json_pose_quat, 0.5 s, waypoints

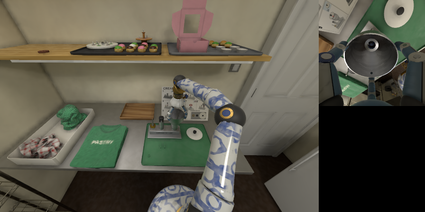R 594 -72 199, 0 0 -100, -100 -2 0, 114, tips 0 -68 148, 57 32 147, -55 31 147. Base. Camera 26 137 721, 79 -13 -60, -16 -99 0
{"arm": {"position": [0.594, -0.072, 0.199], "rotation": [0.001, -0.713, 0.701, -0.001], "gripper": 0.114, "thumb": [0.000, -0.068, 0.148], "index": [0.057, 0.032, 0.147], "middle": [-0.055, 0.031, 0.147]}, "base": [0.000, 0.000, 0.000]}

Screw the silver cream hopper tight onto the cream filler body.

{"arm": {"position": [0.593, -0.072, 0.197], "gripper": 0.100, "thumb": [0.000, -0.054, 0.149], "index": [0.034, 0.020, 0.147], "middle": [-0.035, 0.020, 0.147]}, "base": [0.001, 0.000, 0.000]}
